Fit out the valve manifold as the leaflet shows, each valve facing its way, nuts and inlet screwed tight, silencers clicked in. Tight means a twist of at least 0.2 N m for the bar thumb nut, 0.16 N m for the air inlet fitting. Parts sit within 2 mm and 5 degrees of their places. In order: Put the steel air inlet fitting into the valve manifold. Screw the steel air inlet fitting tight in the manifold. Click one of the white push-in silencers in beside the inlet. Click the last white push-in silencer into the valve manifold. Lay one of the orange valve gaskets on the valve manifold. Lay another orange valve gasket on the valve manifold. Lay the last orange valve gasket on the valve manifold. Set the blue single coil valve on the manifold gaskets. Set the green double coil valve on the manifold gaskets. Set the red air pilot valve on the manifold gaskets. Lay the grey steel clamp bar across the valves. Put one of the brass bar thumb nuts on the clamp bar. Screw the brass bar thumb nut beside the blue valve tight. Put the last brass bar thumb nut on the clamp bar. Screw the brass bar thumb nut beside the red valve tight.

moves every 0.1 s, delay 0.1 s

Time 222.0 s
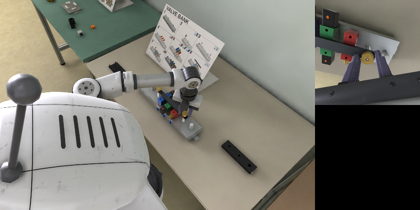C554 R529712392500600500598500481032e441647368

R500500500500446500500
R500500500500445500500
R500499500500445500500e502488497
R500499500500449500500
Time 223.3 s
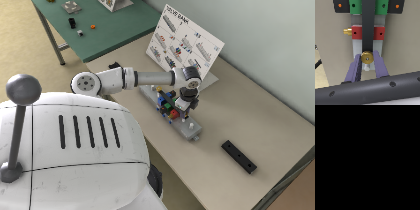C554 R528712391500600499562501579025e443639366

R501500500500504500500
R501500500500523500500
R501500500500543500500
R501500501500553500500
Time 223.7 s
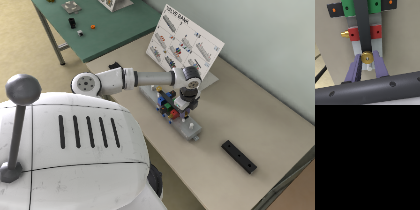C554 R528712391500600499583501555025e442641367

R501500501500555500500
R501500501500555500500
R501500500500555500500
R501500500500555500500e497516503
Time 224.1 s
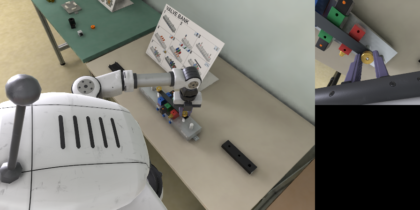C554 R528712391499600500595500469025e441647368

R501500500500555500500
R501500501500556500500
R501500501500556500500
R501500500500555500500
